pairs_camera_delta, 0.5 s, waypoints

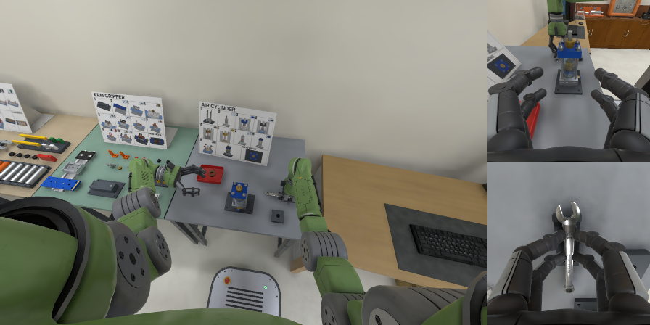R 221 169 895, 1 59 81, -13 80 -58, 8, tips 19 -10 146, 18 13 146, -18 12 146, -18 -11 146. L -193 88 783, 96 26 13, -14 80 -58, 72, tips 18 44 147, 18 -44 147, -18 -43 147, -18 44 146. Base. Camera 846, 0 -59 -81

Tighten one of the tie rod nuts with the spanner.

R: position x=-69 y=-55 z=-147 rotation rx=+0.1 ry=-2.5 rz=-2.7 grip=-8 thumb thumb_x=+0 thumb_y=+33 thumb_z=-22 index index_x=+0 index_y=-48 index_z=-37 middle middle_x=+0 middle_y=-46 middle_z=-36 ring ring_x=+0 ring_y=+45 ring_z=-35 | L: position x=+0 y=+0 z=+0 grip=-1 thumb thumb_x=+0 thumb_y=+0 thumb_z=+0 index index_x=+0 index_y=+0 index_z=+0 middle middle_x=+0 middle_y=+0 middle_z=+0 ring ring_x=+0 ring_y=+0 ring_z=+1 | base forward=+0 left=+0 turn_left=+0.0
